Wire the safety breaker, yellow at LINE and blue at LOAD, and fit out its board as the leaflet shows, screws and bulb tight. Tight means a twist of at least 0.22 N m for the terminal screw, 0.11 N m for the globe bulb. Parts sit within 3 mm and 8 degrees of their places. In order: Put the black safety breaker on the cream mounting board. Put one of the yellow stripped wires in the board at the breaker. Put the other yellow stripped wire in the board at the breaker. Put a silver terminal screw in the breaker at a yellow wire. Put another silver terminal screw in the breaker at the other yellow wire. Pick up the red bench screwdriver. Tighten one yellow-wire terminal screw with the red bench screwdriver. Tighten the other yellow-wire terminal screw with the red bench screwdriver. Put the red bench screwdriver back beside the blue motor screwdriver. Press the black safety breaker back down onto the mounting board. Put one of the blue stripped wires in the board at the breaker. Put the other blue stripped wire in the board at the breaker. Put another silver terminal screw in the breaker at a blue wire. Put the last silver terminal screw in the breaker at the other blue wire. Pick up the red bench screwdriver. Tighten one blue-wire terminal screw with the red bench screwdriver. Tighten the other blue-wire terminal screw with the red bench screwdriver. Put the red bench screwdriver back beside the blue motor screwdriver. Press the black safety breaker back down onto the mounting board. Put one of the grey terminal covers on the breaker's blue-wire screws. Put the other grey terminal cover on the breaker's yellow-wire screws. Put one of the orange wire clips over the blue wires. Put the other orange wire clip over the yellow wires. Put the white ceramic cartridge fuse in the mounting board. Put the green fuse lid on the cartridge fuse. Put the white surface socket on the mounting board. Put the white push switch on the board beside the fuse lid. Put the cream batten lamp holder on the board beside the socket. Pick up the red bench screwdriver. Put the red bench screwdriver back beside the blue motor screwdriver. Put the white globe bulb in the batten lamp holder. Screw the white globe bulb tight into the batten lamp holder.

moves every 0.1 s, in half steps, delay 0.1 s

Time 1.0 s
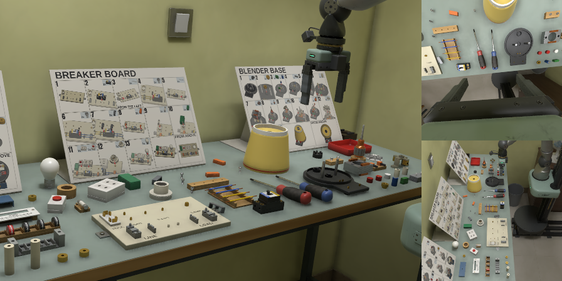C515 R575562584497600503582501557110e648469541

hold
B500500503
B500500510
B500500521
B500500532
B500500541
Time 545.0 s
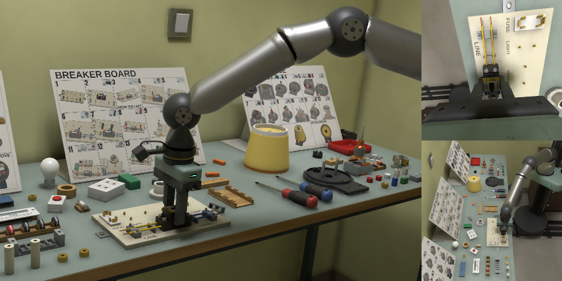C515 R491618515497600497441501580033e569515524

R500496500500500500514
R500478500
R502460501
R502450501
R502452501
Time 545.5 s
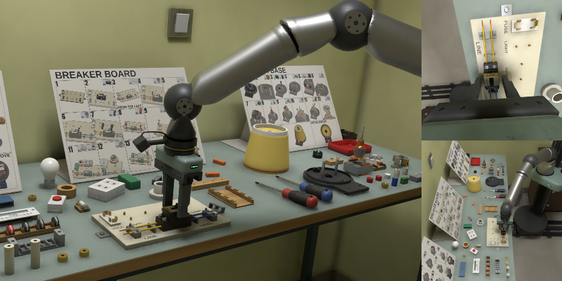C515 R491613515497600497441500580047e570512524

R500470500
R500490500
hold
hold
R519502525496494505500
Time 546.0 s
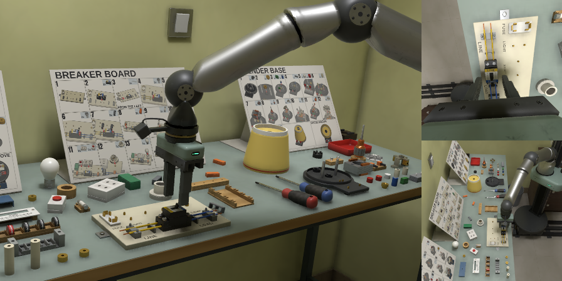C515 R491607515497600497441501580047e572507524

R538504549490486510500
R547500564487484513500
R546502561487484513500
R546504558489484511500
R546502558489486511500
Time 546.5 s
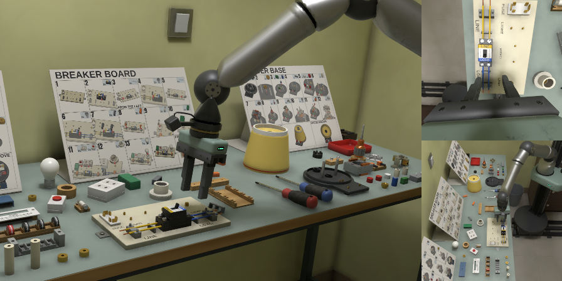C515 R501607527489599488432501573047e578497538

R544502557489486511500
R543502556489486511500
R533514543492490507500
R521526529
R513532520
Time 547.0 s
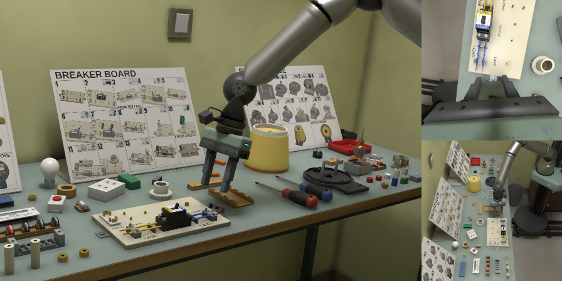C515 R513610543481596477423500564047e588492558

R513530523
R513530523
R511528519
R507516513
hold
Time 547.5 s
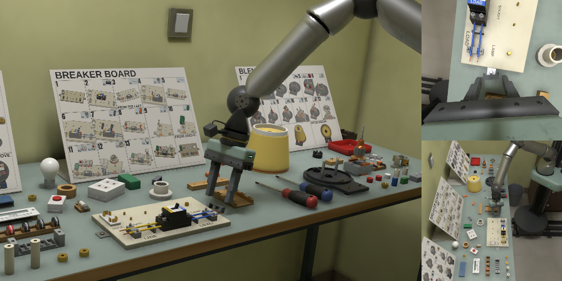C515 R516617548482596477423501564047e588496562

R500500500
hold
hold
R498504499
R498508496
R498512496
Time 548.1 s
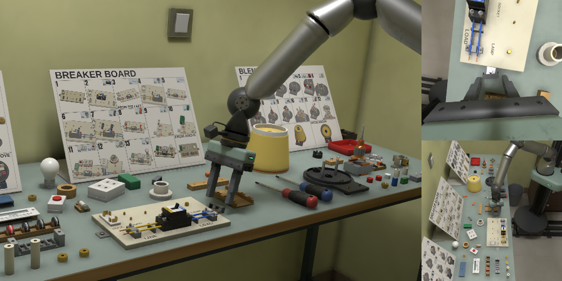C515 R516618548482596477423501564047e588497563

R498510496499502502500
R500510497
R500510497
R498510496
R500508497
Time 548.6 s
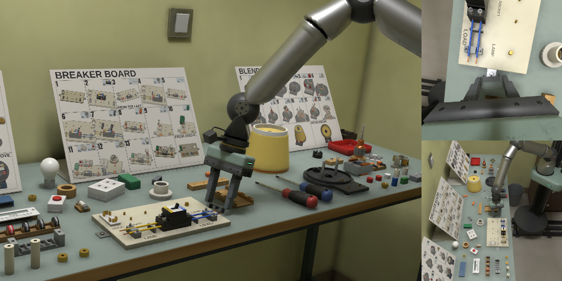C515 R515621547481595477423500564047e587499563

R498508499
R498510499
hold
R500502500
hold
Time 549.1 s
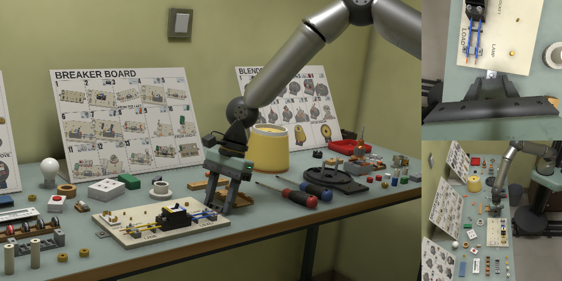C515 R515623547481595477423500564047e586501563

hold
R501500498500500500494
hold
R500500500
R500500500500500500494
hold
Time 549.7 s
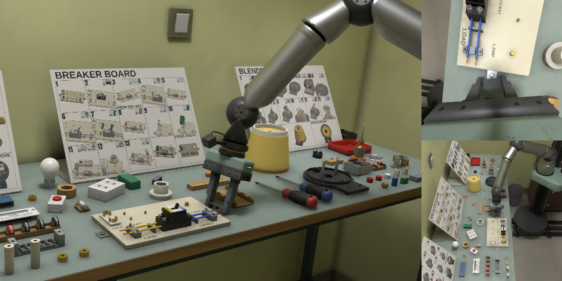C515 R515623547481595477423500564038e586501563

hold
hold
R500500500500500500494
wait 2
R500494503500500500490
R502488504
R503484502
R502478501501500498500
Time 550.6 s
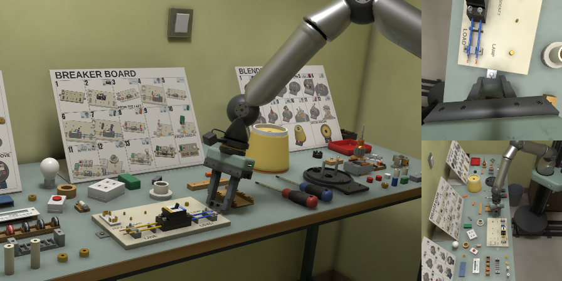C515 R515622547481595477423500564038e586500563

R498450496506504495500
R495428486510510490500
R482446464513514487500
R467478444513516487500
R462494435511516486500
